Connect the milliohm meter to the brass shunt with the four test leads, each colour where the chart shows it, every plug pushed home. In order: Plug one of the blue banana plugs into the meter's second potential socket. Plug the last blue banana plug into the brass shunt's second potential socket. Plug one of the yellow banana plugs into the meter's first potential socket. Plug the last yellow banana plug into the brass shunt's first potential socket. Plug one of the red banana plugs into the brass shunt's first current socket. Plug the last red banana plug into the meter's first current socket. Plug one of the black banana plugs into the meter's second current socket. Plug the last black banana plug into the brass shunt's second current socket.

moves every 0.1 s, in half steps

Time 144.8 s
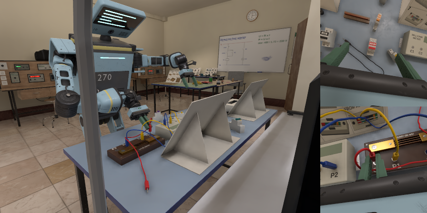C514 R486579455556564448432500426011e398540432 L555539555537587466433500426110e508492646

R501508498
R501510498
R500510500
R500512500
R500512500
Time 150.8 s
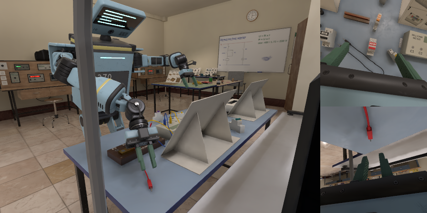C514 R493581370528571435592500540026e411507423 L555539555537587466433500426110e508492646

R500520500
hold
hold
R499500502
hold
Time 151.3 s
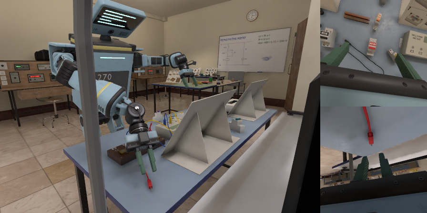C514 R493584370529570435592500540026e411508424 L555539555537587466433500426110e508492646

R499498502504498502500
R498486505521494512500
R498476510536490518500
R499484506527492512500
R499504502514496504500
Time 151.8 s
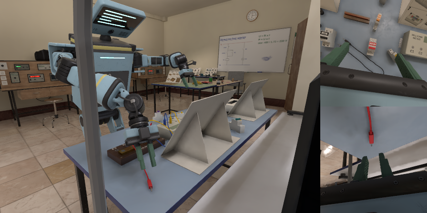C514 R492581371525583451589500545026e412505424 L555539555537587466433500426110e508492646

R500510500504498502500
hold
R500500500
hold
R498496499
R500480500496500498500
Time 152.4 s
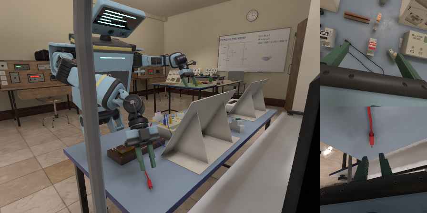C514 R492581371525584451589500546026e412506424 L555539555537587466433500426110e508492646

R503462499493498497500e485466484
R500460500484496491500e479462479
R499476502477496487500
R502512501479496488500
R502548501486498492500
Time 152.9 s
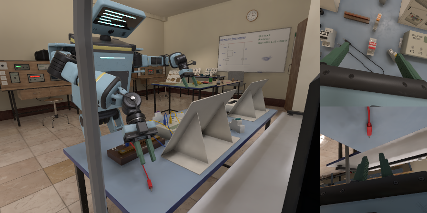C514 R492578371533573440587500548026e407501420 L555539555537587466433500426110e508492646

R501552498491498496500
R501534498
R500518500
hold
hold
hold
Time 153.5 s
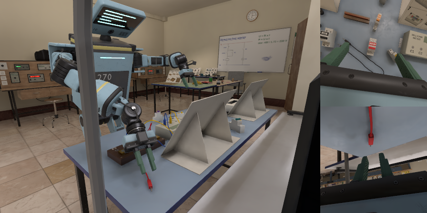C514 R493584371535570438587500549026e409507422 L555539555537587466433500426110e508492646

R500510500517504510500
R498520499534506518500e526524521
R500524500537504519500
R497524501528502515500
R501514503518500508500
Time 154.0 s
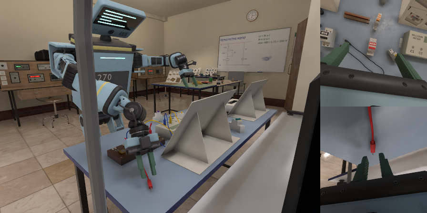C514 R492588371523587456589500546026e416512428 L555539555537587466433500426110e508492646

R502510501511500505500
R503508497506500505500
R497510501508500506500e562526572
R492512507507502503500e547520561
Re521508527
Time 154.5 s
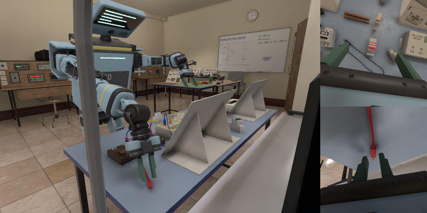C514 R492591372519591464589500546026e427518442 L555539555537587466433500426110e508492646

hold
hold
hold
hold
hold
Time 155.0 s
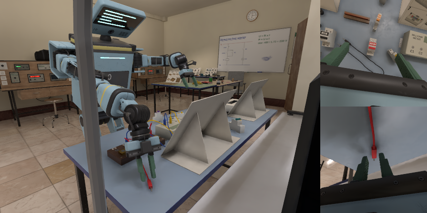C514 R492591372519591463589500545026e428518442 L555539555537587466433500426110e508492646

R507496494494500499500e476492467
R507498494488502497500e450480436
R496506500489504495500e444478435
R492508503490504493500
R497504501490504493500
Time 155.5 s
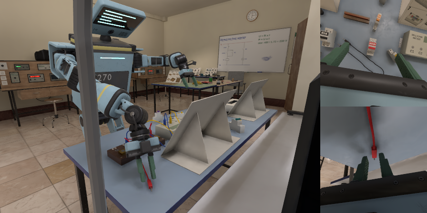C514 R492592371521587455590500543026e418514431 L555539555537587466433500426110e508492646

R503504499482504492500
R503508499474506490500
R503512499473508488500
R503510499475508488500
R502508501482506492500
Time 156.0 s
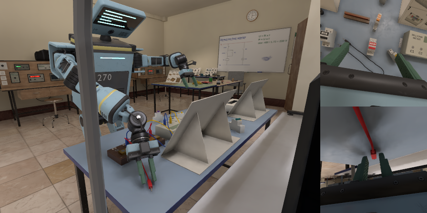C514 R492594371525572436593501538026e416514429 L555539555537587466433500426110e508492646

R500506500
R500504500
hold
hold
R500500500500500500474
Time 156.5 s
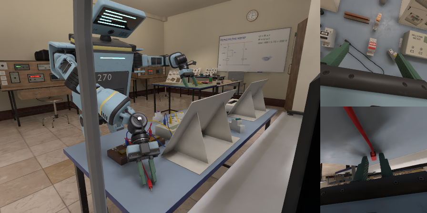C514 R492595371525571434593501537026e417515430 L555539555537587466433500426110e508492646

hold
hold
hold
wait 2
R498476499
R497448501499500497500
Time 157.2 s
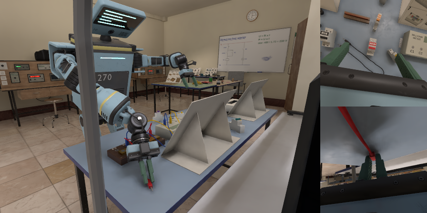C514 R492593371526571434593501537011e416514429 L555539555537587466433500426110e508492646

R496420505502496490500
R494408513504492482500
R493388516506492472500
R489378524508494464500
R485370528509496460500
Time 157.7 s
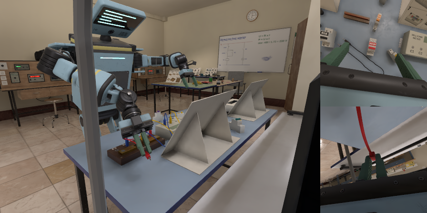C514 R490566375543566438589481541011e398495415 L555539555537587466433500426110e508492646

R481370533510498458500
R479370537513502457500
R479372541515502456500
R477374546517504457500
R474378552518504456500e421478495
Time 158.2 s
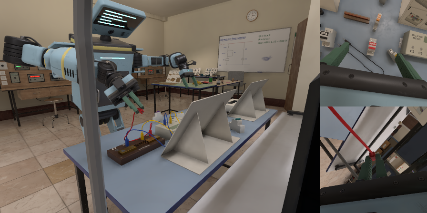C514 R485532386565552445575444535011e374486409 L555539555537587466433500426110e508492646

R473382558521502455500
R473384565524502456500
R472390575527500460500
R476396586528496458500
R483408600532492460500e472494505
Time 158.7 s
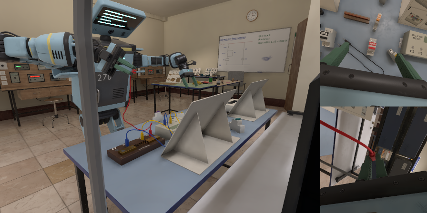C514 R477502404582534454546413518011e358483409 L555539555537587466433500426110e508492646

R493420611536490464500e490492502
R513440620540486470500e516490499
R534462628545484474500
R559488621552484482500
R579510611557486491500
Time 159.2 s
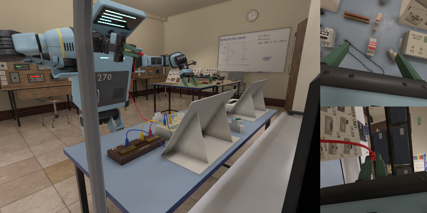C514 R483488436594525476522404485011e366483409 L555539555537587466433500426110e508492646

R592530597561492497500e618524507
R594544587561498501500e620532517
R592554582561504506500e615542526
R590560578559506510500e613548536
R585570578556510512500e605554544
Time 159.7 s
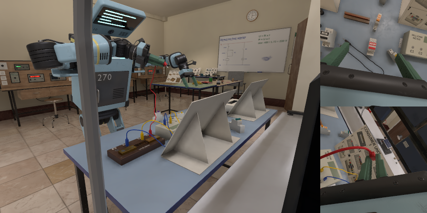C514 R507500460593536494523427436011e397492415 L555539555537587466433500426110e508492646

R579578578555512514500e599560552
R566580581551514514500e586558557
R555590587547514517500
R542594587542514519500
R530602584537514521500
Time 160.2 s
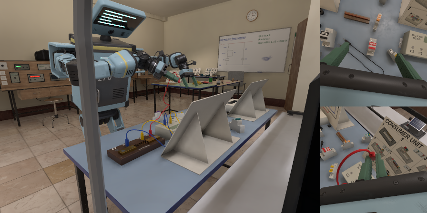C514 R524523483586551502521468408011e420508431 L555539555537587466433500426110e508492646

R522608578534514522500
R517614569529516522500e533560563
R510616555523518522500e525554560
R506610545517518521500e519550555
R504600530514516517500e512542547
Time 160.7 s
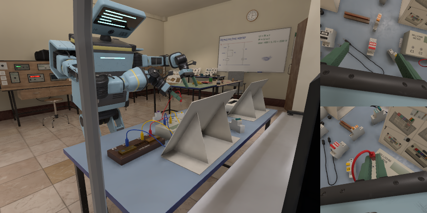C514 R528553500575566504510495401011e429524447 L555539555537587466433500426110e508492646

R503582517508512512500
R503562508504506506500
R502550505
R504536502
R502526501
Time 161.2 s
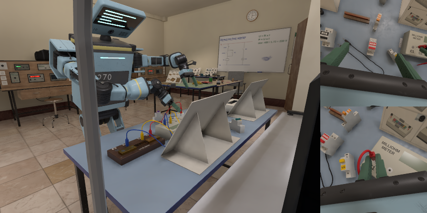C514 R529570503571570503504500400011e429531454 L555539555537587466433500426110e508492646

R502516501
R500504500
hold
hold
R500500500
R502504501
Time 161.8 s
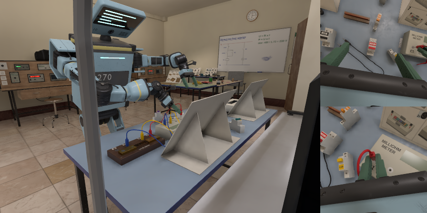C514 R529571503571570503505500400011e429532455 L555539555537587466433500426110e508492646

R502510501
R502512501
R500512500
R500512500
R500512500
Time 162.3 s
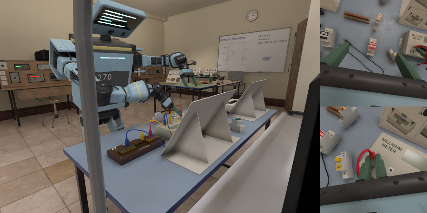C514 R530574503571570503505500400011e428533455 L555539555537587466433500426110e508492646

R500510500
R500512500
R500514500
R500516500
R500514500
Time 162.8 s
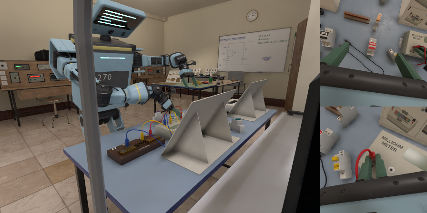C514 R530577503571570503505500400011e428535456 L555539555537587466433500426110e508492646

R500516500
R501520498
R501524498
R501522498
hold
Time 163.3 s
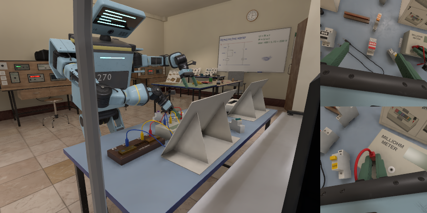C514 R530578503572569503505500400011e427536457 L555539555537587466433500426110e508492646

hold
R500510500500500504515
R500504500
hold
R500492500
hold
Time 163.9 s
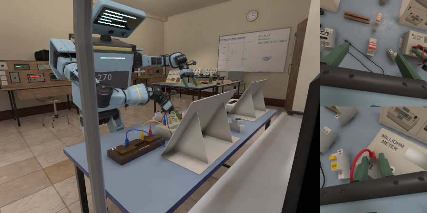C514 R530579503571570503505500400026e428536457 L555539555537587466433500426110e508492646

hold
hold
hold
R485490500e496494485 L513516510507510494460
R469474497 L528532520518520490460
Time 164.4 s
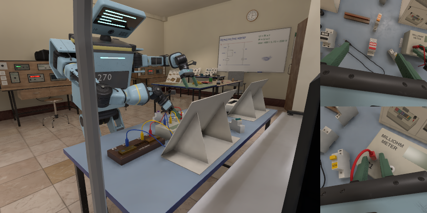C514 R529578503571571503505500400026e427535455 L556540556537587467431503428108e508492646

R456450491499502502500 L539542526529536485460
R447430480497502503500 L540544527539548478460
R435420459496502505500 L537542526544554476460
R424422439495502506500e462460423 L533540524547556480461
R418436421494502508500e450458418 L529536522548556482500
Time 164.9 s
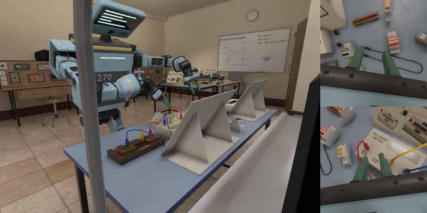C514 R513560494569572500503497400026e420529441 L566551563542589481411535470036e511493643

R413452412493502510500e435464420 L528534520550554483500
R407464405491504509500e422468425 L526534521549554485500
R406472402491504509500e414468428 L524534520549556489500
R405478404491504511500e409466434 L523536522550556492500
R405482404490504513500 L523538517552554493500
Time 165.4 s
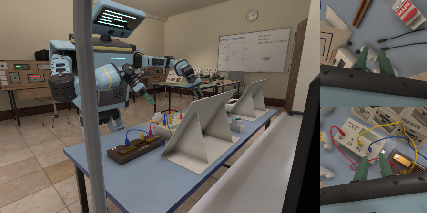C514 R488551470563578493501490401026e399520421 L573561569547588498418544535026e516494638

R404480401490504513500 L523538517551554495500
R403484401490504513500 L520544518552554497500
R402484402490504513500e383458467 L520548518553554500500
R401486404490504513500e381456476 L520554518552552502500
R401486404491506511500e376458487 L518558515545542503500
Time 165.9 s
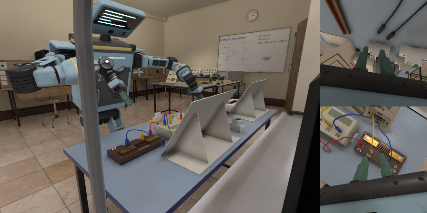C514 R462545444554583483499480402026e370510411 L579573573552584516450515585026e521497630

R400490406491506511500e376462498 L513562510533532504500
R399486408491504511500 L511548505519518502500
R398488410491504511500 L505536504
R399488408491504511500 L502518501
R401488409491504511500
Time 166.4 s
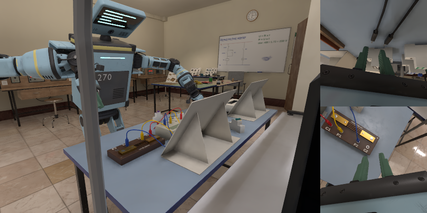C514 R435542419545585474498472404026e336500414 L581584575553582521463500593026e524501624

R402488411491504509500
R405490415494502508500
R410490422495502506500
R422492434495502506500
R439492446496502505500
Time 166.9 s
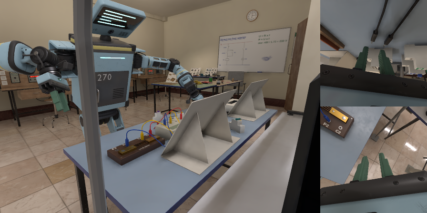C514 R411539398538587467498466406026e314491427 L581584575553582521463500593026e524501624

R455494460 L500500500
R465496471497502501500
R475498478
R488500488
hold
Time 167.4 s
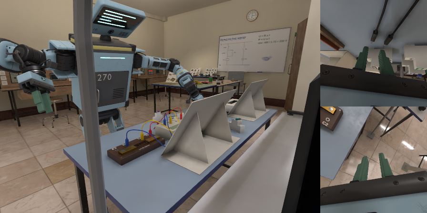C514 R403538390537586466497464407026e308488431 L581584575553582521463500593026e524501624

hold
hold
L503522497500506500496
L506544496500510500500e507508484
L506550496500508500500
L506538496
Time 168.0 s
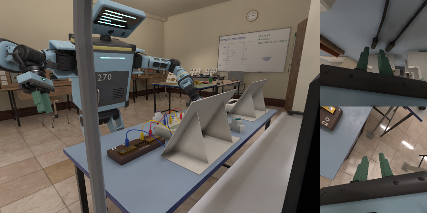C514 R403539390537586466497464407026e308489431 L582591574554582519467500595022e525503621

L500526500
L499516502
L500506500
L500502500
hold
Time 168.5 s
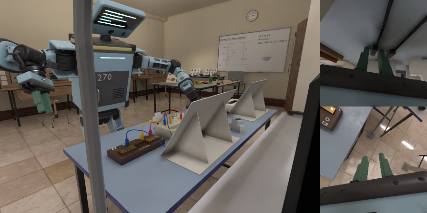C514 R403539390537586466497464407026e308488431 L583595574554582518468500595022e526504620

L500500500500500500478
hold
hold
hold
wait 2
L500476500
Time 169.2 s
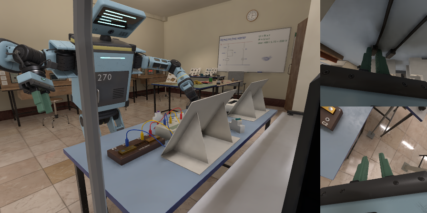C514 R403539390537586466497464407026e308488431 L582595574554582518468500595011e526504620

L499448497
L495420496495496498500
L490402493488490497500
L488384488479482493500
L485374480471474491500
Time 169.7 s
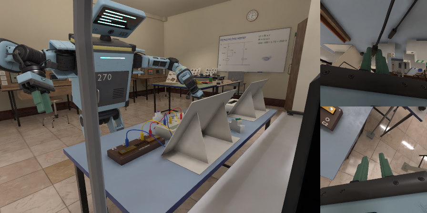C514 R403539390537586466497464407026e308488431 L581573572556582515461510592011e522498629

L479370473465468491500
L474372466460464491500
L468374459454460490500
L463376452450456490500
L456384442447454491500
